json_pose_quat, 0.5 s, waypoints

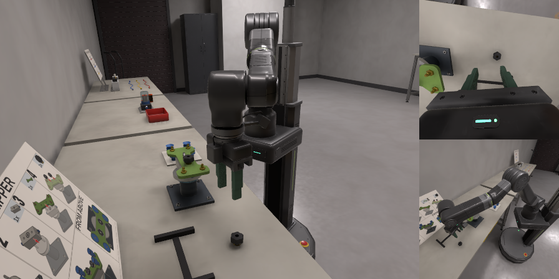R 682 310 997, -1 -1 -100, 32 95 -1, 50. Base. Camera 1111 656 1323, -69 -64 -35, -67 74 -5
{"arm": {"position": [0.682, 0.310, 0.997], "rotation": [0.003, -0.161, -0.987, 0.004], "gripper": 0.050}, "base": [0.000, 0.000, 0.000]}

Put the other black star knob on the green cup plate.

{"arm": {"position": [0.691, 0.340, 0.916], "rotation": [0.002, 0.011, -1.000, -0.001]}}
